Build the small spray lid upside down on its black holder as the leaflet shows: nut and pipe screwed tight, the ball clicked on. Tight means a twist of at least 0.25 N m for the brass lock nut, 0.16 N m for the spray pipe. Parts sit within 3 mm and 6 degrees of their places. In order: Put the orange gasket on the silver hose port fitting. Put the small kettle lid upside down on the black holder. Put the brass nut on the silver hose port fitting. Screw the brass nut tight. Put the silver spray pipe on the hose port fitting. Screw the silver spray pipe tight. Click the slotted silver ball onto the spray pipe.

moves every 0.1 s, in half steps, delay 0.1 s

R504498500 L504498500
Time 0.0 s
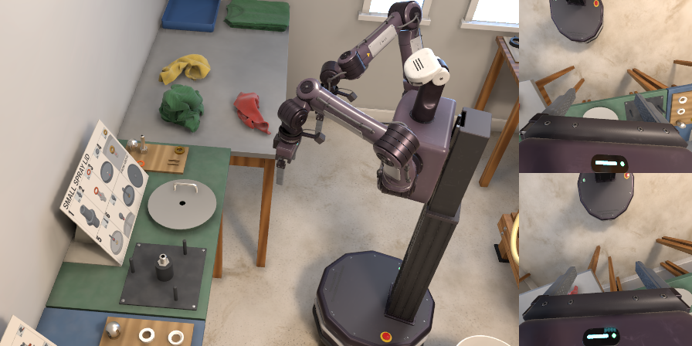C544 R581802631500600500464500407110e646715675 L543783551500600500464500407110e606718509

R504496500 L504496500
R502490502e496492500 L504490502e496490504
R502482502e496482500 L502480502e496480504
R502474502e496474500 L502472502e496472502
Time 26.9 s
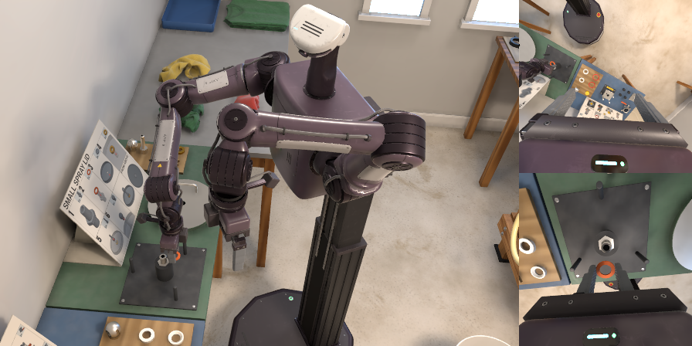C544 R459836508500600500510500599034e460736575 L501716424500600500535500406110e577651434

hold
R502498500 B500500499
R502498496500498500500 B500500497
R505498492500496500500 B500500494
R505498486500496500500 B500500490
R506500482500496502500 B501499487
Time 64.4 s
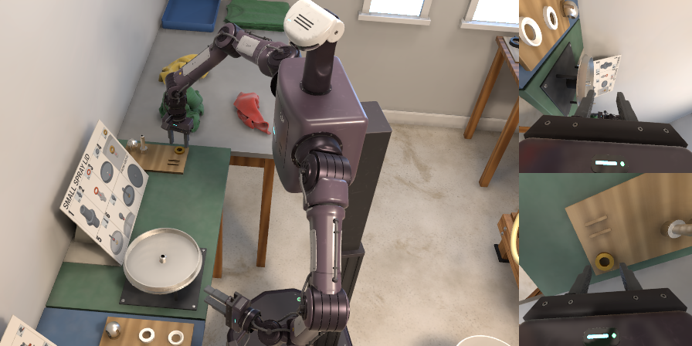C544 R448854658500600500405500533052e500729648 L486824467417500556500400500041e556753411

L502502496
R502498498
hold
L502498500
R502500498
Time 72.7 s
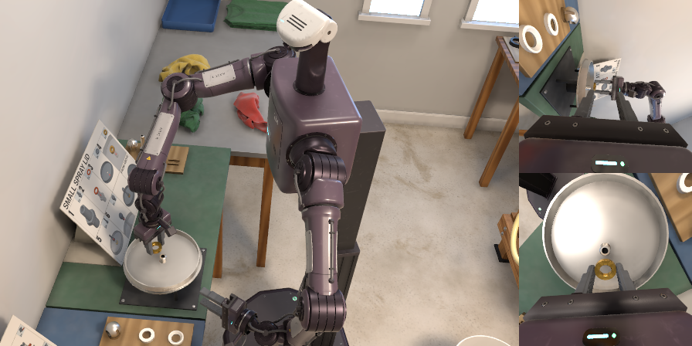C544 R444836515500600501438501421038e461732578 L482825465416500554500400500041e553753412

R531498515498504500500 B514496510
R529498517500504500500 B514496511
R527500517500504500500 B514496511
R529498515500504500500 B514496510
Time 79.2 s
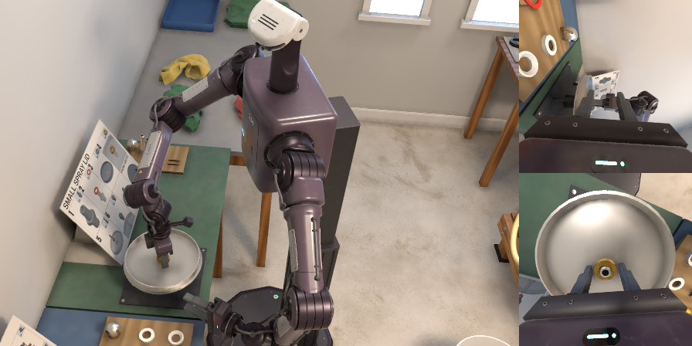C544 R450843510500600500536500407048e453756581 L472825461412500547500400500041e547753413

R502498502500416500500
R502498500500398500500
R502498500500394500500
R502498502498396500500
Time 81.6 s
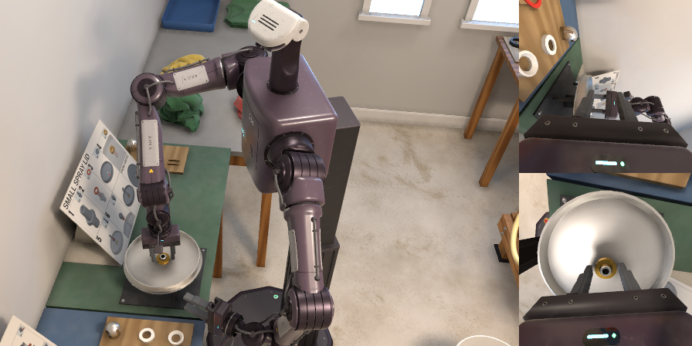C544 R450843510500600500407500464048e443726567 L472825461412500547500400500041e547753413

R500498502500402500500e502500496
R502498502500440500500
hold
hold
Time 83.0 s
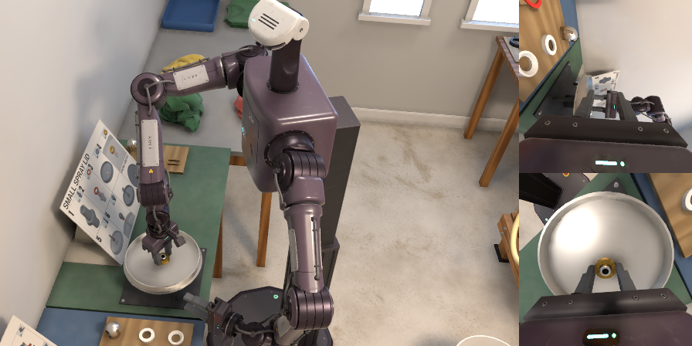C544 R450842510500600500441500419039e443725567 L472825461412500547500400500041e547753413

R504500502500568500490
R504500502500596500500
R504500500500604500500
R504500500498606500500
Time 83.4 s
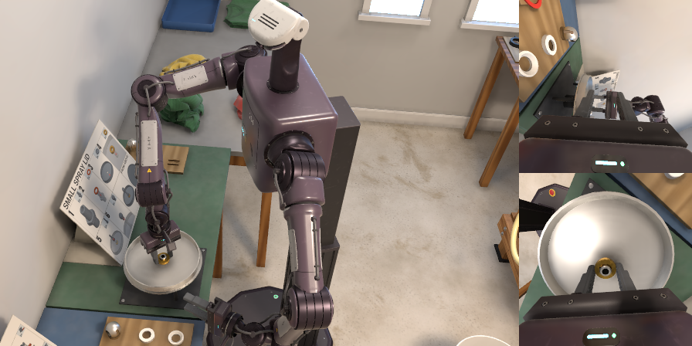C544 R450842510500600500408500461039e443731571 L472825461412500547500400500041e547753413

R504500500498604500500
R504500498500604500500
R504500498500606500500
R502500498498606502500
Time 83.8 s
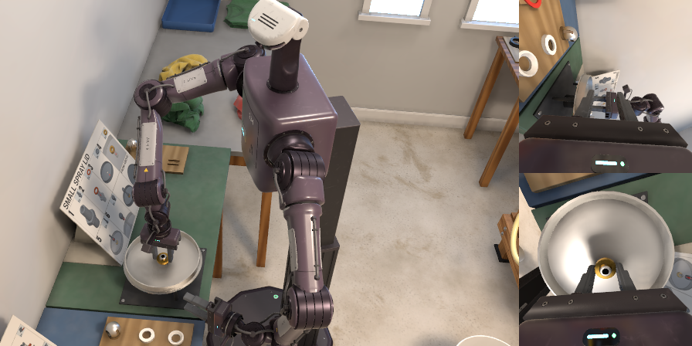C544 R450842510500600501409500541039e445739575 L472825461412500547500400500041e547753413

R502500498498604500500
R502500498498604500500
R502500498500604500500
R500500498500606500500
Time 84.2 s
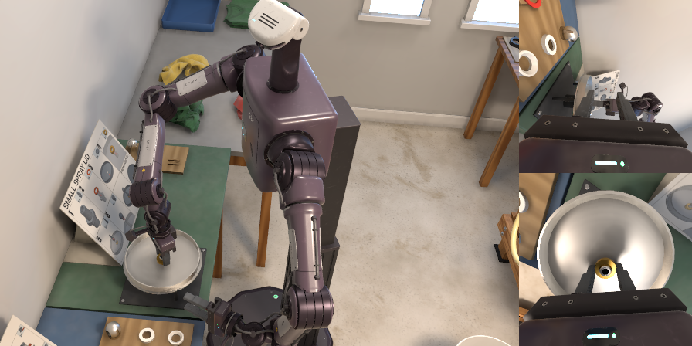C544 R450843510500600500476500597039e448747579 L472825461412500547500400500041e547753413

R500500498500606502500
R500500498498606502500
R500500498498606500500e504512500
R500500498498604500500e498502496
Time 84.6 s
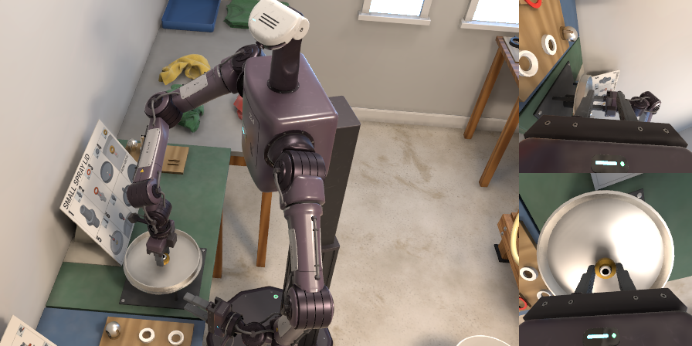C544 R450843510500600500546500589039e450752580 L472825461412500547500400500041e547753413

R500500500500604500500e498498496
R498500500500606500500
R498500500500606500500e502502498
R498500500498604502500e498496498
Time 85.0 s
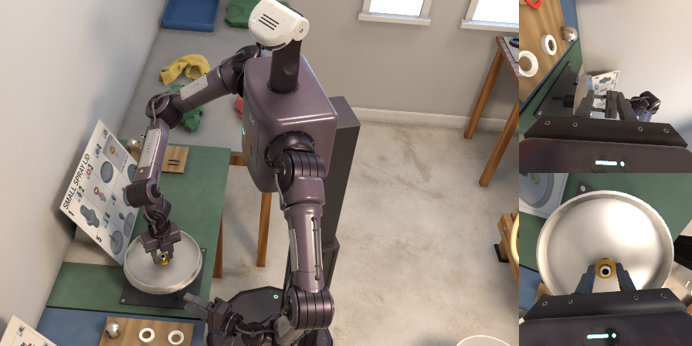C544 R450843510500600501596500527039e450752580 L472825461412500547500400500041e547753413

R498500500498604502500e498498498
R498500502498606500500e498496498
R498500502500606500500e500500498
R500500502500606500500e500500498
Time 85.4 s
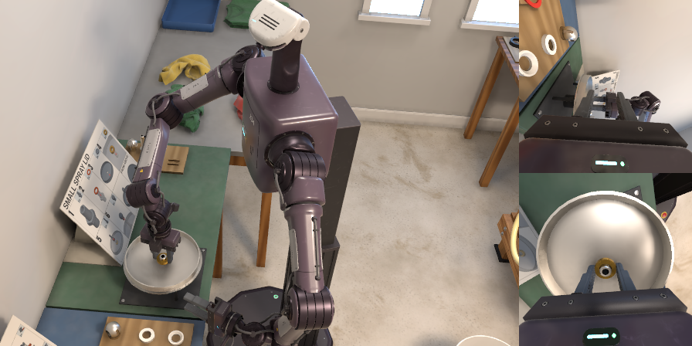C544 R450843510500600500586500449039e450752580 L472825461412500547500400500041e547753413

R500500502500604502500
R500500502498580502500
R500500502498538500500e502504502
R500500502500510500500
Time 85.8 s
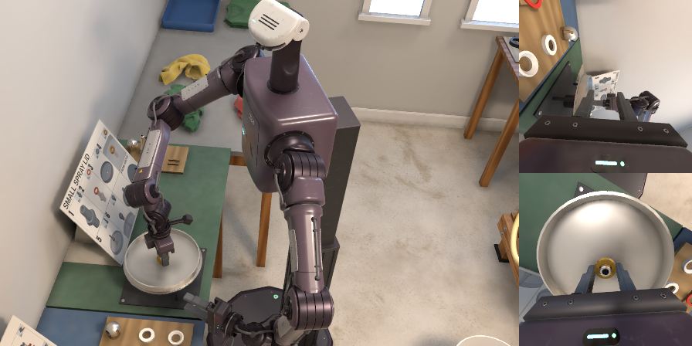C544 R450843510500600500536500407039e451754581 L472825461412500547500400500041e547753413

hold
hold
R500500502498500500514
R500500502498500502509
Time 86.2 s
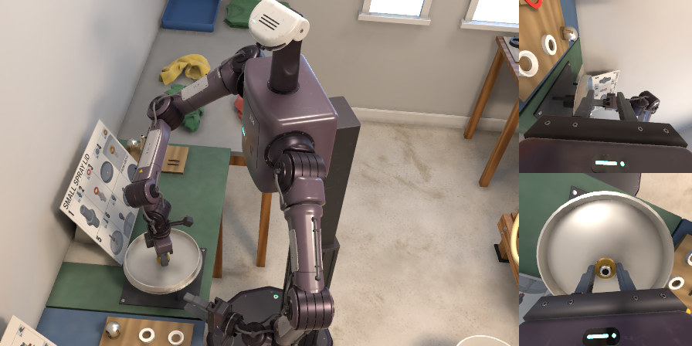C544 R450843510500600500535500406039e451754581 L472825461412500547500400500041e547753413

R500500502500498502500
hold
hold
hold
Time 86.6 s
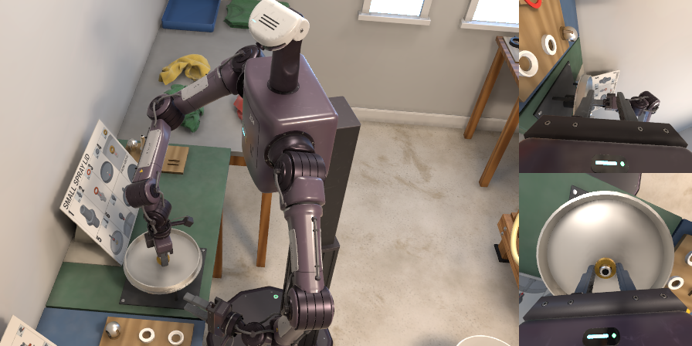C544 R450843510500600500535500406039e451754581 L472825461412500547500400500041e547753413

hold
hold
R504498502500476500500
R504498502500434500500
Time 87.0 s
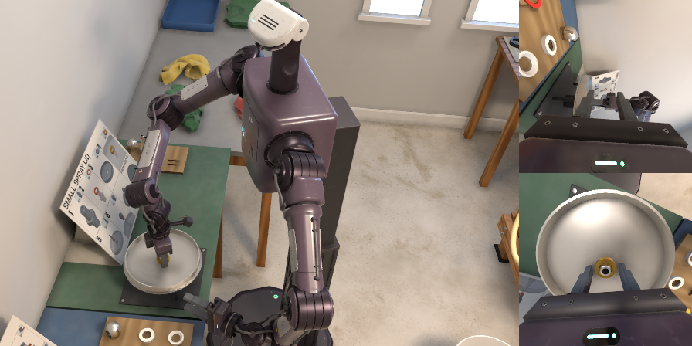C544 R450843510500600500538500407048e451753581 L472825461412500547500400500041e547753413

R502498500500404500500
R500498502500394500500
R502498502500396500500e485468489
R502498502500396500500
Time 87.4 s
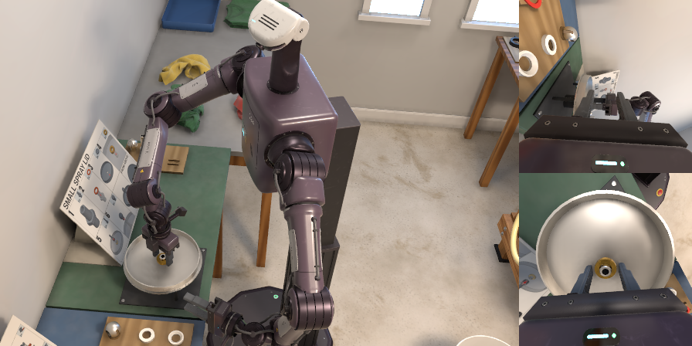C544 R450843510500600500590500456048e448748579 L472825461412500547500400500041e547753413

R502498502500394500500
R504500502500394500500
R502498502500396500500e488466481
R502498502500396500500
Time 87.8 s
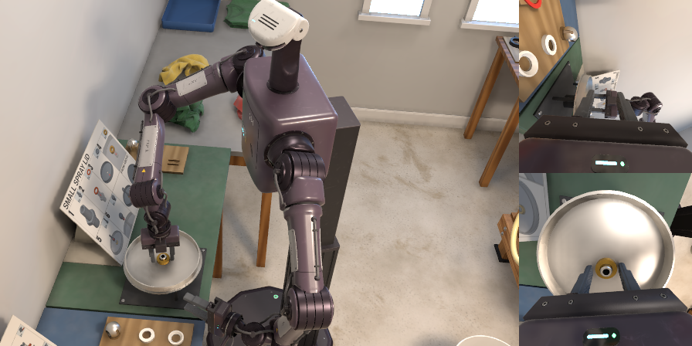C544 R450843510500600500594500535048e445741576 L472825461412500547500400500041e547753413

R502498502500396500500
R502498502500396500500
R502498504500396500500e494464477
R502498504500394500500
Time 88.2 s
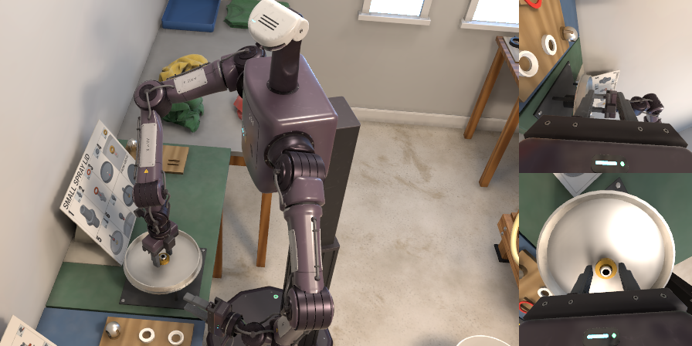C544 R450843510500600500539500592048e443733572 L472825461412500547500400500041e547753413

R500498502500394500500
R502500502500396500500e499464472
R502500502500396500500e500476482
R502498502500396500500e500498498
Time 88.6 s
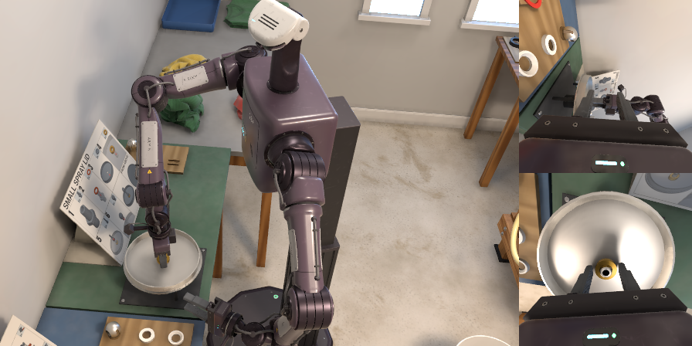C544 R450843510500600500459499591048e443726567 L472825461412500547500400500041e547753413

R502498502498396500500e500504502
R502500502498396500500e500500498
R502500502500396500500e502502496
R502498502500394500500e502506498
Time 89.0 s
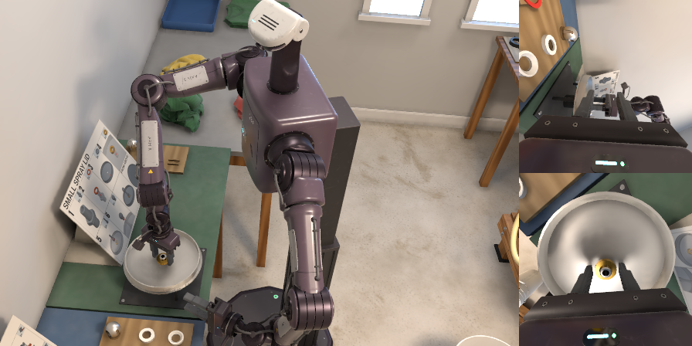C544 R450843510500600500406500534048e443727567 L472825461412500547500400500041e547753413

R502498502500394500500e500502498
R502500502500396500500e501498494
R502498502500396500500e500498496
R502498504500396500500e500500500
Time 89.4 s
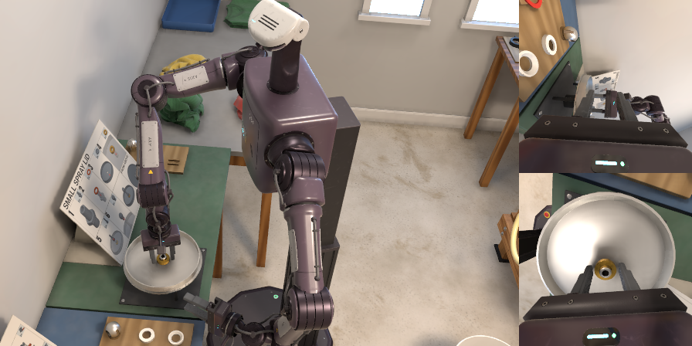C544 R450843510500600500411500455048e443726567 L472825461412500547500400500041e547753413

R502500504500420500500e500500500
R500500502500462500500
R502500502
hold
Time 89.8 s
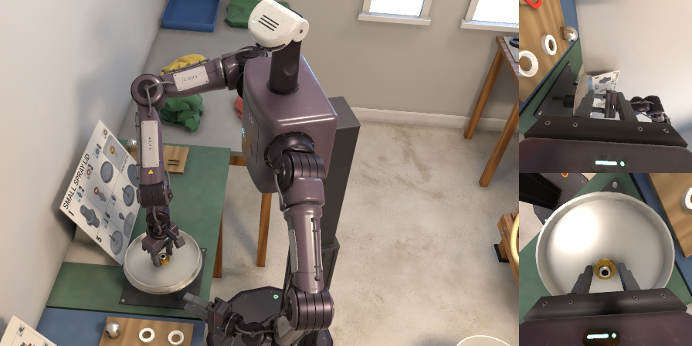C544 R450843510500600500442500419048e443726567 L472825461412500547500400500041e547753413

hold
R502498502500500500460
R502498502500500500460
R502498502500500500460
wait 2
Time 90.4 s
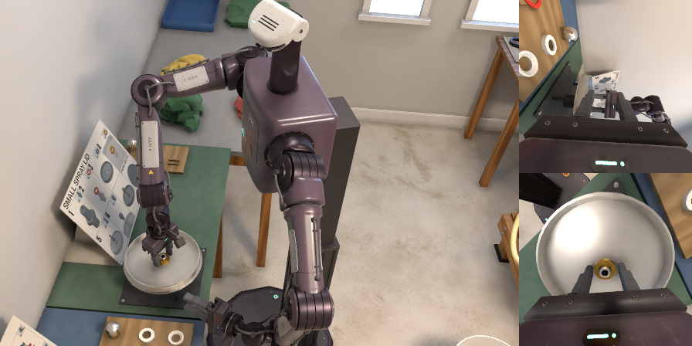C544 R450843510500600501442501419039e443726567 L472825461412500547500400500041e547753413

R500498502498500502490
R500498502498526502490
R500498500500568500490
R500498502500596500500
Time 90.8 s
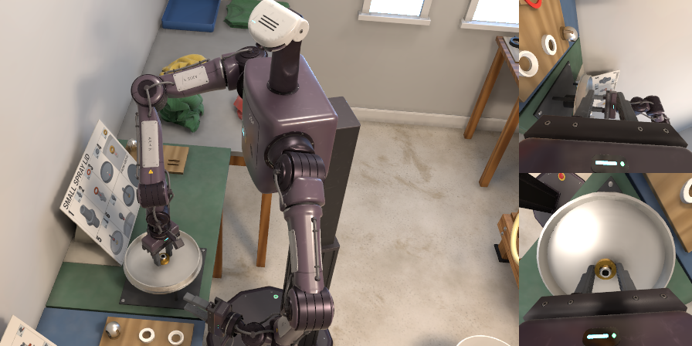C544 R450843510500600501423501436039e443729568 L472825461412500547500400500041e547753413

R500498502498604502500
R500500502498606502500
R500500502500604502500
R500498502500604502500
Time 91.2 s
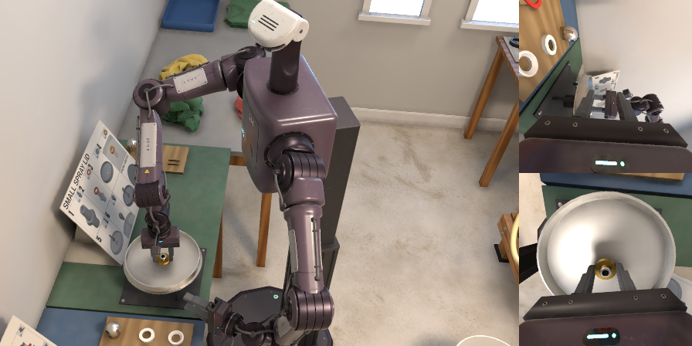C544 R450843510500600500401500511039e444737574 L472825461412500547500400500041e547753413

R500498502500606502500
R502498502500606502500
R502498502498604502500
R502498502498604500500
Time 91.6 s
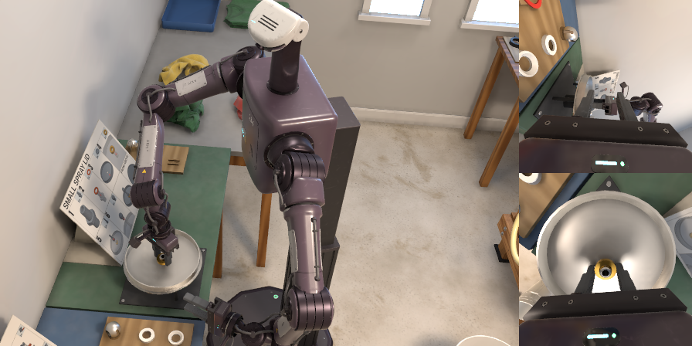C544 R450843510500600500448500585039e446744578 L472825461412500547500400500041e547753413

R502498502500606500500
R502496502500606500500
R502496500500604500500
R504498500500604500500
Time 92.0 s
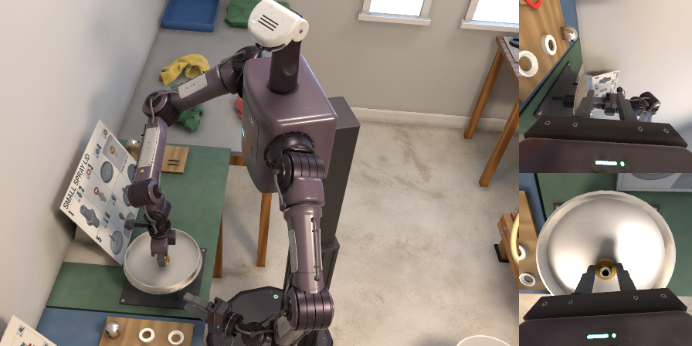C544 R450843510500600500527500596039e449751580 L472825461412500547500400500041e547753413

R504498500500606500500e508510499
R504498500500604500500e502500496
R504498500500604500500e499496494
R504498500500606500500e498498496
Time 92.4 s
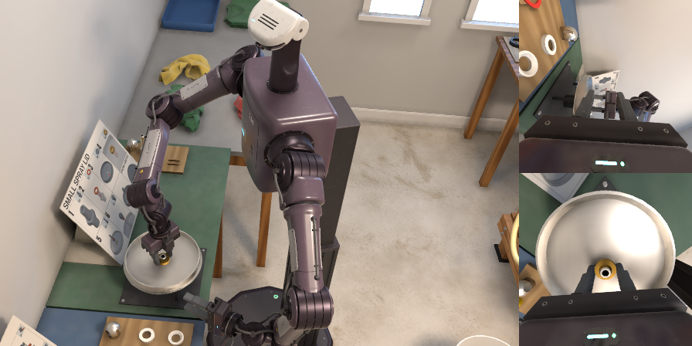C544 R450843510499600500589500546039e450752581 L472825461412500547500400500041e547753413

R502498500498606500500e500500498
R502498500498604500500e502504498
R502498498498604500500e502504496
R502498498498606500500e498498496
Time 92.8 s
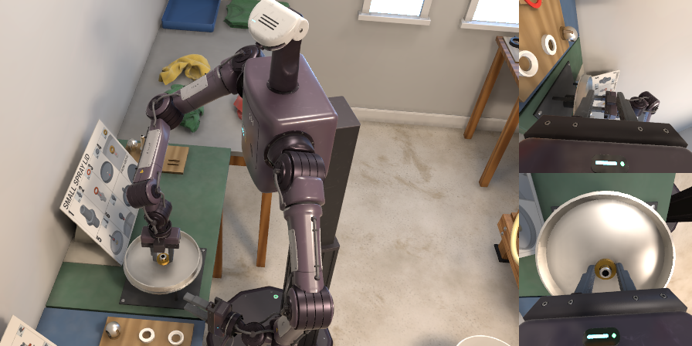C544 R450843510499600500597501477039e451753581 L472825461412500547500400500041e547753413

R502498498498606500500e500500496
R500498498498604500500e500498498
R500498498498604500500
R500498498498580500500
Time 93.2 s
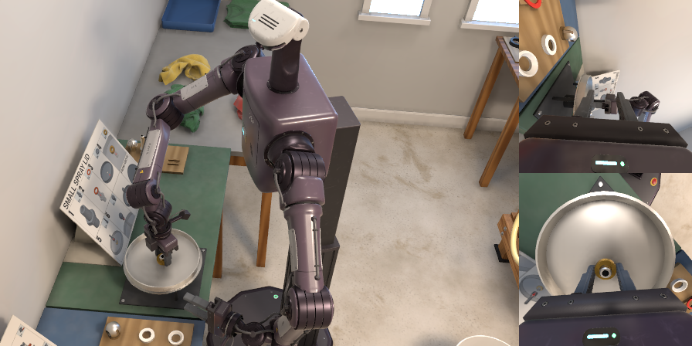C544 R450843510500600501551501414039e451754580 L472825461412500547500400500041e547753413

R500498498498538500500
R500498500498510500500
hold
hold
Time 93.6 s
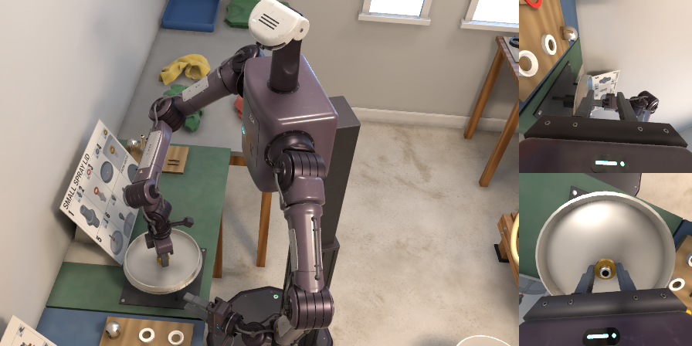C544 R450843510500600501535500406039e452755581 L472825461412500547500400500041e547753413

R500498498498500502514
R500498498498500502509
hold
hold
hold
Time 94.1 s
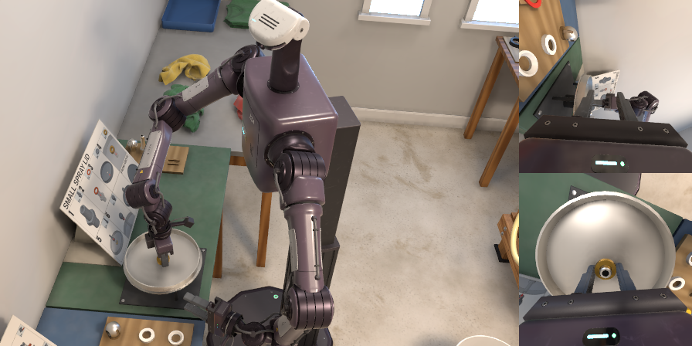C544 R450843509500600500535500406048e452755581 L472825461412500547500400500041e547753413

R502498502500498500500
R502498504500474500500e492488495
R502500504500432500500
R502500504500404500500
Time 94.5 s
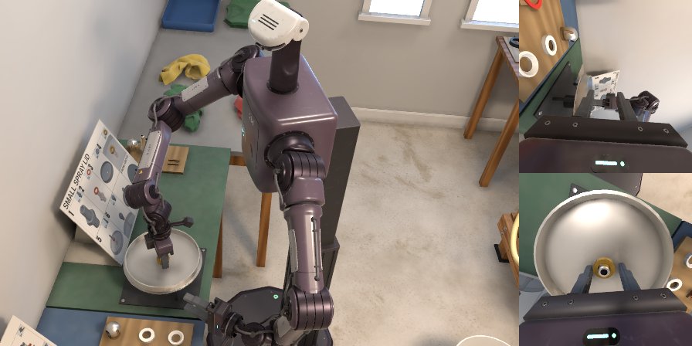C544 R450843509500600500557500418048e451753580 L472825461412500547500400500041e547753413

R504498502500396500500
R502498502500396500500e483468488
R502498502500394500500
R502498502500394500500
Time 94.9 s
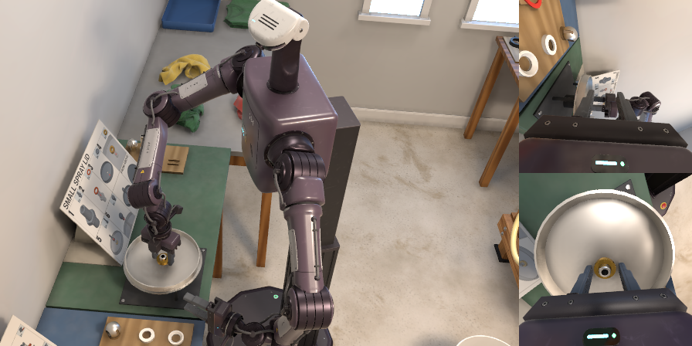C544 R450844510500600500597500474048e447747578 L472825461412500547500400500041e547753413

R502498502500396500500
R502498504500396500500e488466483
R502498502500396500500
R502498502500394500500
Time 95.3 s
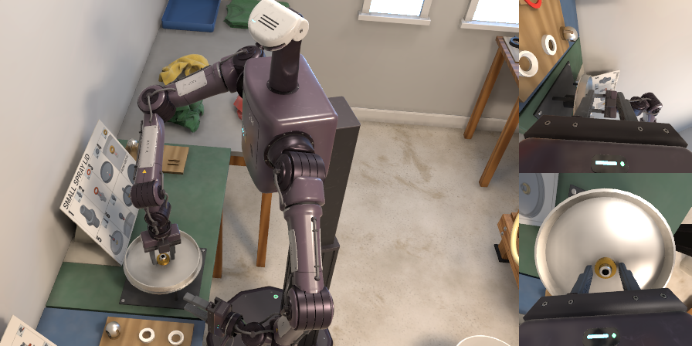C544 R450843510500600500579500561048e445740575 L472825461412500547500400500041e547753413

R502498502500394500500
R502498504500396500500e494466479
R502498504500396500500
R502498502500396500500
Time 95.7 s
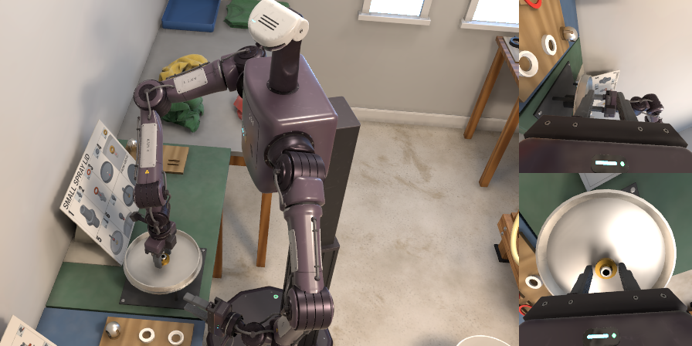C544 R450843510500600500519500598048e443732571 L472825461412500547500400500041e547753413

R502498502498396500500e496460474
R502498502498396500500e498472484
R502498502500394500500e501494492
R500498502500394500500e500496496
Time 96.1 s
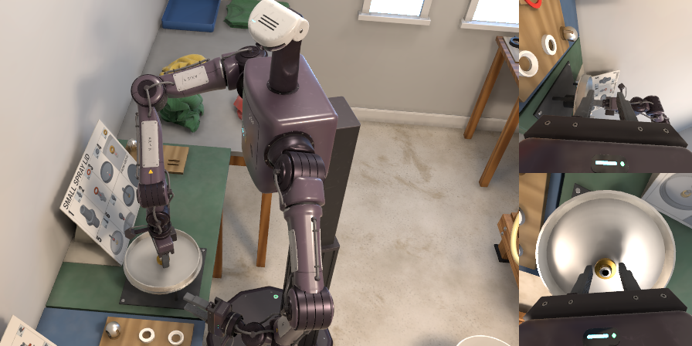C544 R450843510500600500434500575048e443727567 L472825461412500547500400500041e547753413

R500498502500396500500e500496498
R500498502500396500500e502506500
R502498502500396500500e502504498
R502500504500396500500e500494498
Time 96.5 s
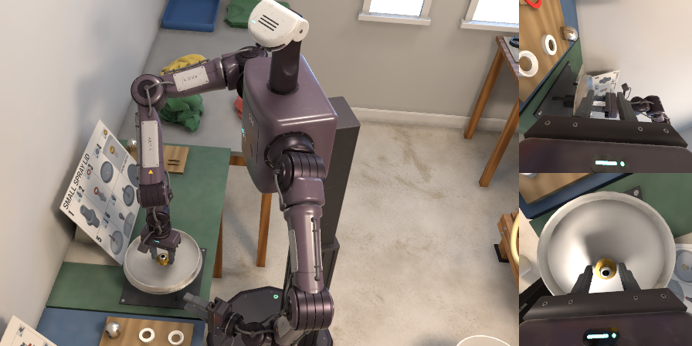C544 R450843510500600500401500514048e443727567 L472825461412500547500400500041e547753413

R502500502500394500500e500498496
R502498502500394500500e500500500
R502498502500396500500e500498502
R500498504500420500500e500502502
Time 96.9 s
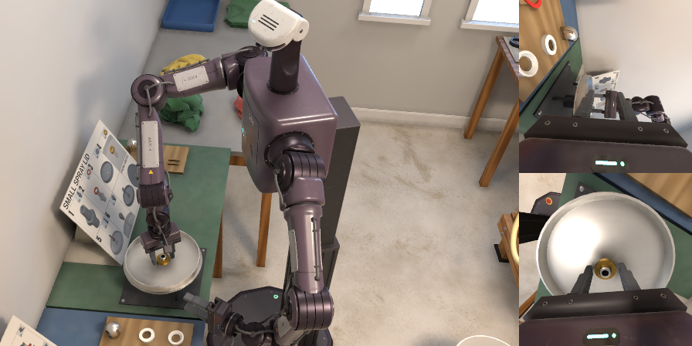C544 R450843510500600500429500430048e443726567 L472825461412500547500400500041e547753413

R502500504500462500500
R502500502
hold
hold
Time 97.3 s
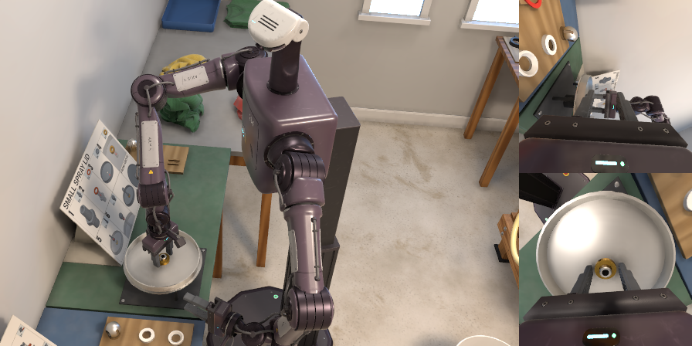C544 R450843510500600500442500419048e443726567 L472825461412500547500400500041e547753412

hold
R502498504500500500460
R502498504500500500460
R502500502500500500460
R502500502
hold
R502498502498500502461
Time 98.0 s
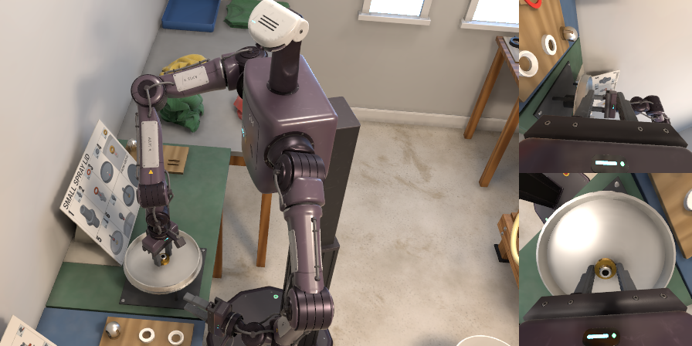C544 R450843510500600500442501419039e443727567 L472825461412500547500400500041e547753412

R502498502498508502500
R502498502500546500500
R502498500500586500500
R502498500498602500500
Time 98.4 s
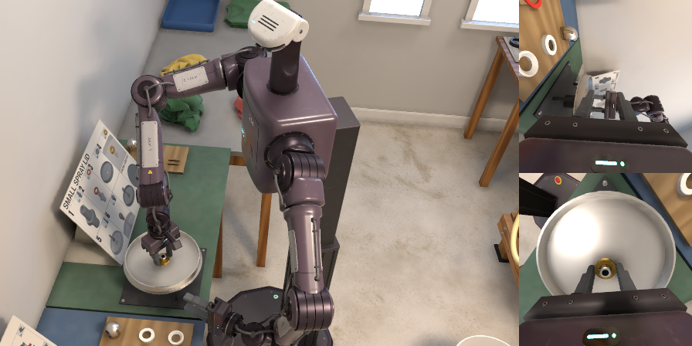C544 R450843510500600501417500444039e443730569 L472825461412500547500400500041e547753412

R502498500498604500500
R502498500500604500500
R502498500500606502500
R502498500498606502500
